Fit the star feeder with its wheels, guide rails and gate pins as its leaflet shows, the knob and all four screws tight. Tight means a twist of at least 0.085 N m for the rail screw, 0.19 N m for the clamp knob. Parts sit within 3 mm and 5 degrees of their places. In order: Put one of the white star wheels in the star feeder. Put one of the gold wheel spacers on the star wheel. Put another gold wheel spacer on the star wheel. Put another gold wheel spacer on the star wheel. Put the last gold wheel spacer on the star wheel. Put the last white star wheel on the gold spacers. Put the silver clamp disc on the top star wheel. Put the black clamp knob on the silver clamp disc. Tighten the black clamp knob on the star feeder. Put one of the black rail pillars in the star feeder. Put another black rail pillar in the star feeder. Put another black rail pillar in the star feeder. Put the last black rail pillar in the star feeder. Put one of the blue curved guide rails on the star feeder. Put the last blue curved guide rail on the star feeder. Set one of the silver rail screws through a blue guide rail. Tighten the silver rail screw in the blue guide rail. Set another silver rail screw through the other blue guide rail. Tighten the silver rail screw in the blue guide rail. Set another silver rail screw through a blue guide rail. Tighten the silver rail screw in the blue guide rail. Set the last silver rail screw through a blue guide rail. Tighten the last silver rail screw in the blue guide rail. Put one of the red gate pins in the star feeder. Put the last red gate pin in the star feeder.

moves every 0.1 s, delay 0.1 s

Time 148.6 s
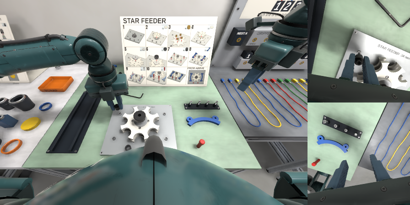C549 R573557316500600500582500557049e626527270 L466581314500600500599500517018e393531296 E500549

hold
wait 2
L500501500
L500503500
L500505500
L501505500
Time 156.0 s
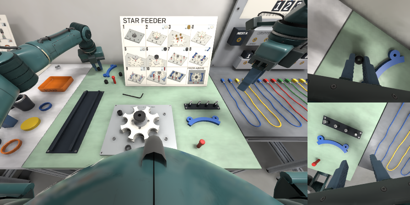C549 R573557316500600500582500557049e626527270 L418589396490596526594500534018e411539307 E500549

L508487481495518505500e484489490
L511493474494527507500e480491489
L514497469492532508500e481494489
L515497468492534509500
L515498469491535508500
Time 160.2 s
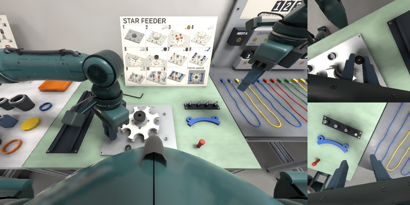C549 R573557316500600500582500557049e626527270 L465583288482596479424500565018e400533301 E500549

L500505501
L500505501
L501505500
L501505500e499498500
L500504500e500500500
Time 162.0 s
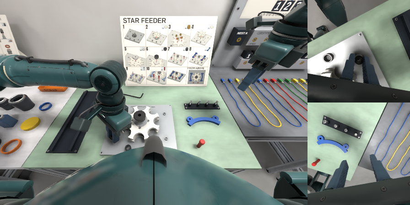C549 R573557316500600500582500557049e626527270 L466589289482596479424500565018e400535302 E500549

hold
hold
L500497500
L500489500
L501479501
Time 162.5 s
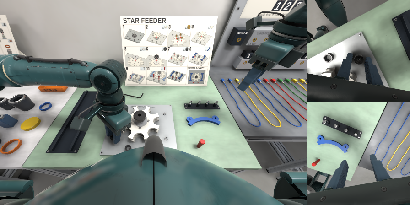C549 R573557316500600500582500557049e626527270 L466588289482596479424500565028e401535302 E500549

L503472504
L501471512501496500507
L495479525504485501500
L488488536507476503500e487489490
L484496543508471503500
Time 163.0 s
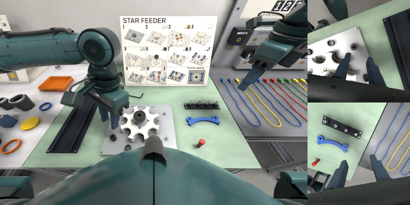C549 R573557316500600500582500557049e626527270 L465575297484597480415497553035e400528300 E500549

L481500547509467503500
L480501547509466502500
L480500548508466502500
L481501548508467502500e496497496
L481501547508466501500
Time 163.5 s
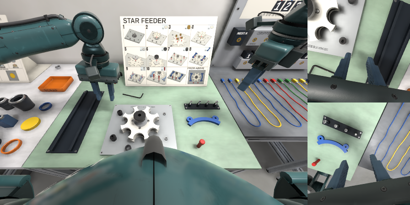C549 R573557316500600500582500557049e626527270 L455574322490599487401489491035e393527295 E500549

L480500547507466501500
L480501547507466500500
L481502548507466500500
L481501548506466499500e509498507
L482501547505467498500
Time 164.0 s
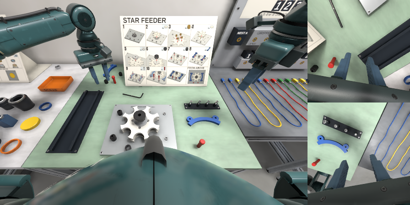C549 R573557316500600500582500557049e626527270 L443574349496600494428493431035e394527296 E500549

L484502542505470498500
L487509533504475499500
L492513522503484499500
L497516511502493500500
L499514504
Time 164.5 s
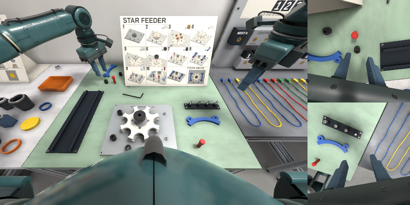C549 R573557316500600500582500557049e626527270 L436578366501600500465500406035e400528300 E500549

L500508501500500500500
hold
hold
hold
L501499501
L502498503
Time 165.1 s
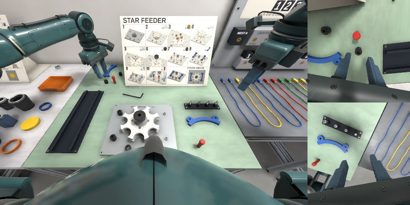C549 R573557316500600500582500557049e626527270 L436581367500600500466500406035e400530301 E500549

hold
hold
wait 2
L500500500500500501500
hold
hold
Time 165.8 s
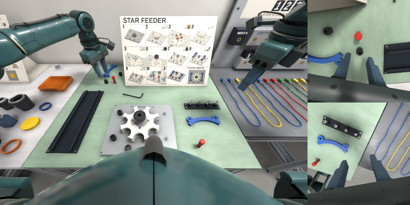C549 R573557316500600500582500557049e626527270 L437580368500600500466500406035e401530301 E500549

hold
hold
hold
L500500500500501499500
hold
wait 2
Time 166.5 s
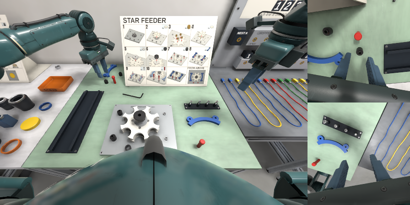C549 R573557316500600500582500557049e626527270 L437580368500600500465500406035e401530301 E500549

hold
L500501500500499500500
hold
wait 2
L500507500
L499515499500500501500
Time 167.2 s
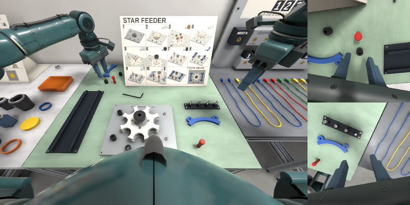C549 R573557316500600500582500557049e626527270 L437581368500600500466500406035e401530301 E500549

L499519499
L500520499e499505500
L500517499
L500512500
L500507500
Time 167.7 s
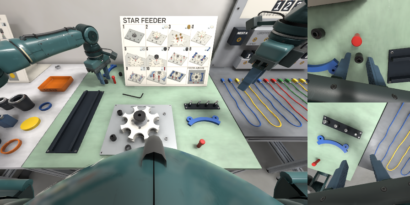C549 R573557316500600500582500557049e626527270 L437591367499600500466500406035e400533301 E500549

L500503500
hold
L500500500500500500475
hold
hold
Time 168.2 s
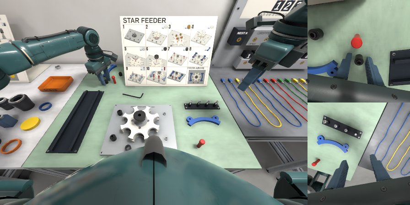C549 R573557316500600500582500557049e626527270 L437592367499600500466500406026e400534301 E500549

hold
hold
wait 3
L500489500
L500476500
L500462500
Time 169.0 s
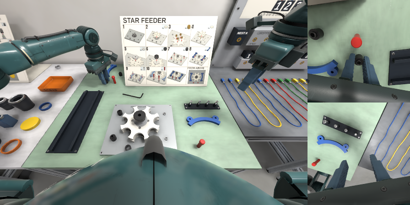C549 R573557316500600500582500557049e626527270 L437590367499600500466500406018e400534301 E500549

L502454498
L512453488500501500500e500477496
L523459476
L534474464500502500500
L541491457499503500500
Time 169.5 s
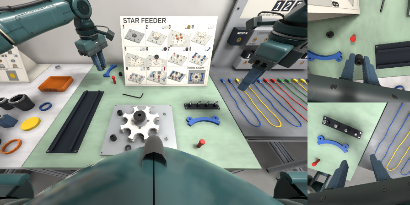C549 R573557316500600500582500557049e626527270 L442567362499600501465501406018e400523300 E500549

L542499455499503500500e499495498
L543501454499503499500e502495500
L544501453499503499500e508495504
L544501454499503499500e513495507
L544501454499503499500e518493509
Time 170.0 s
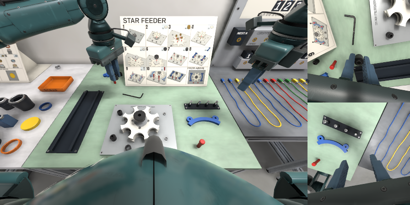C549 R573557316500600499582500557049e626527270 L465565337499600501459501409018e400520299 E500549

L545501453499503500500
L545500453500503500500
L543500454499503499500
L543501455499503499500
L544502454499503499500e543487509
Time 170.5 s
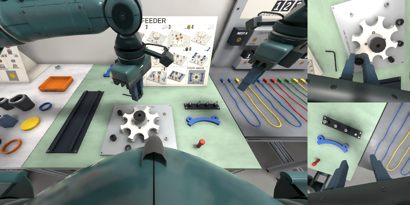C549 R573557316500600500582500557049e626527270 L489565311499600501454500411018e414516305 E500549

L542508455500503500500
L538517460500503500500
L525529475
L512537488
L504532495
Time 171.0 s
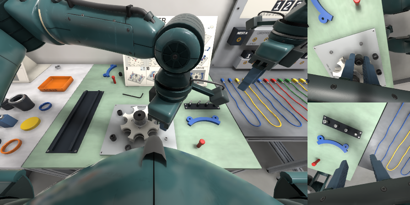C549 R573557316500600500582500557049e625527270 L509572290499600501450500413018e437513310 E500549

L501521498
L500511500
hold
hold
hold
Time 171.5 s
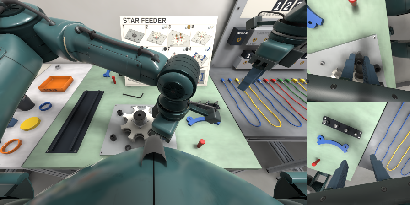C549 R573557316500600500582500557049e626527270 L510583289500600501450500413018e439519311 E500549

L500501501
L500503500
L500504500
L500504500
L500504499
L500504499
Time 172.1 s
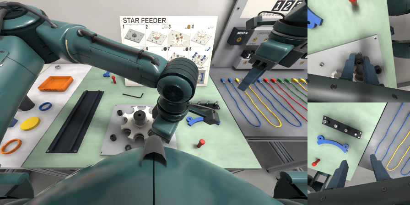C549 R573557316500600500582500557049e626527270 L510585289500600501450501413018e439520312 E500549

L500504500
L500505500
L500504499
L500504499
L501504500e501499500
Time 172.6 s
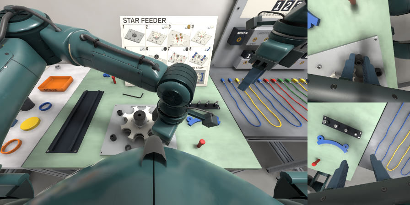C549 R573557316500600500582500557049e626527270 L510587288500600501450501413018e440521312 E500549

L500504500e501499500
L500504500e499501501
L500505500e499502501
L500503500
L500501500
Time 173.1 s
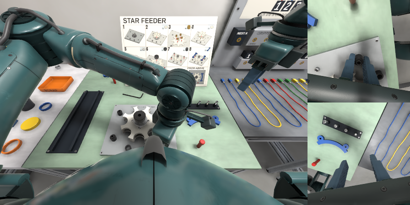C549 R573557316500600500582500557049e626527270 L510589288500600501450500413018e440522312 E500549

hold
hold
L500501500500500500510
hold
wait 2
L500494500
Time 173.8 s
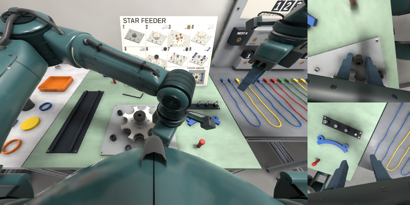C549 R573557316500600500582500557049e626527270 L510590288500600501450500413028e440522312 E500549

L500485500
L500475500
L500468501
L496462505500499500507
L489457512500496499500
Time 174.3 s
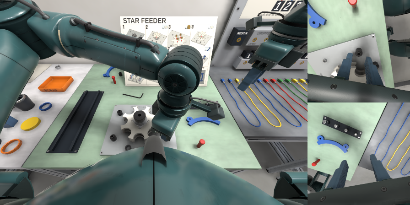C549 R573557316500600500582500557049e626527270 L510577289500600501450501413029e439517311 E500549

L478466522501492498500
L466484533501487497500e453497490
L459497539501485496500e447504487
L457500542501484496500
L458501542501484496500
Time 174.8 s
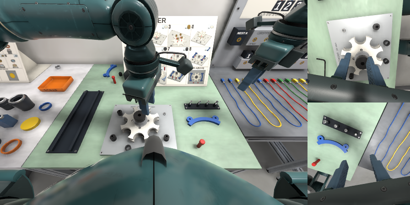C549 R573557316500600500582500557049e626527270 L494565305505600503469504405035e418513306 E500549

L458501543501484496500
L460501544501484496500
L462500547501484496500
L465500548501485496500
L467500550500484496500e487507492
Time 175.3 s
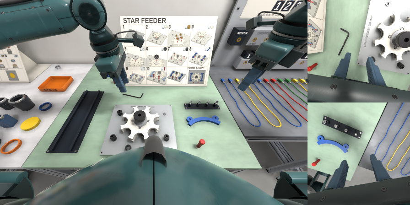C549 R573557316500600500582500557049e626527270 L472565330513599507500507400035e397521297 E500549

L470500552500484495500e495503497
L473500553500485495500
L474501555500484496500
L475500555500484495500
L477503555500484495500
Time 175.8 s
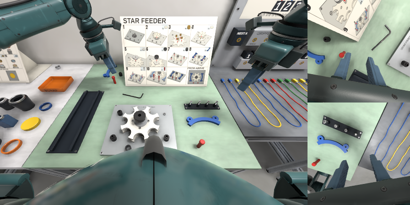C549 R573557316500600500582500557049e626527270 L455566359519598510531504405035e395524296 E500549

L480509554500484495500e522504515
L488518544500488496500
L497527530500494498500
L504530517501498499500
L506524508
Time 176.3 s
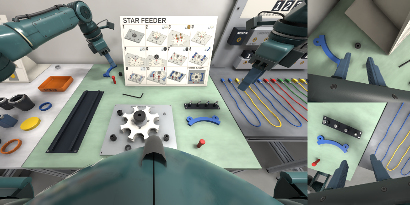C549 R573557316500600500582500557049e626527270 L448575381524596512550499413035e406529304 E500549

L505514503
hold
hold
hold
hold
L503507501
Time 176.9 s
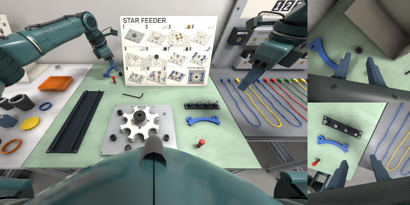C549 R573557316500600500582500557049e626527270 L449580383524596514550500413035e408532306 E500549

L505514502500500501500
L506519503
L505520503
L505517502
L504513502
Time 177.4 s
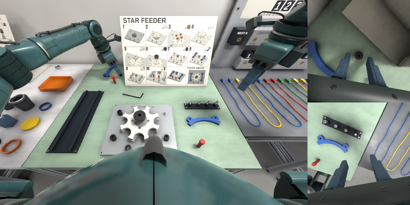C549 R573557316500600500582500557049e626527270 L451588384523596513550500413035e410536307 E500549

L502506501
L500502500
hold
L500500500500500500474
L500500500
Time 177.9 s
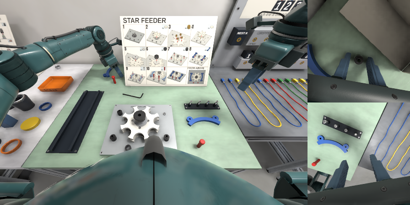C549 R573557316500600500582500557049e626527270 L453591384524596514550500413035e411538307 E500549

hold
hold
hold
hold
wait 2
L499490499
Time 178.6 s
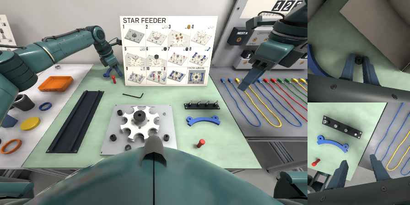C549 R573557316500600500582500557049e626527270 L453591384524596514550500413018e411538307 E500549

L497479498e496486497
L493467495
L492462490
L496466474
L502475457
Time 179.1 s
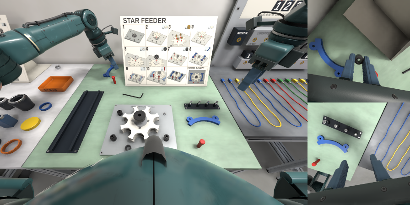C549 R573557316500600500582500557049e626527270 L450577381523596514550500413018e407531305 E500549

L511487448e466492476
L520497447499501499500e475493480
L531501450499503499500e487496489
L539501455499504500500
L544500459499504500500
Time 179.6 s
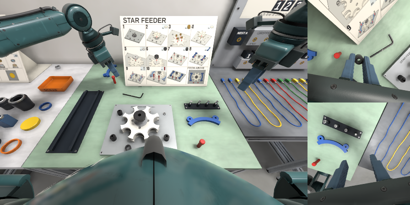C549 R573557316500600500582500557049e626527270 L460572353524596514548501412018e392527295 E500549

L546501461499504499500
L547501461499505499500
L547500461499505500500e520491513
L546500463500504500500
L546500462500504499500
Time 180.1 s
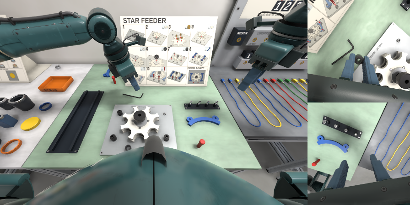C549 R573557316500600500582500557049e626527270 L486572332525596512541501409018e399524299 E500549

L544501463499504499500
L544504466500504500500
L536513476500503500500e531499513
L525522485500502499500e523504509
L514522494
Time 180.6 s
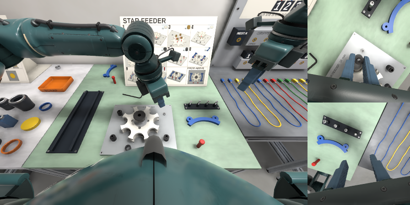C549 R573557316500600500582500557049e626527270 L508576315525596510535501406018e417521308 E500549

L507517500
L503509501
hold
L500500500
hold
L500501500
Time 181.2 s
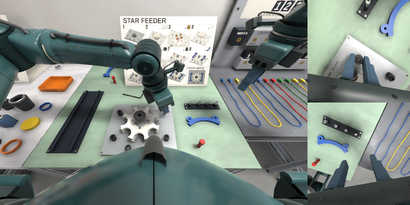C549 R573557316500600500582500557049e626527270 L511582314526596510534501406018e421524310 E500549

L500502500
L500504500
L500505500
L500505500
L500504500
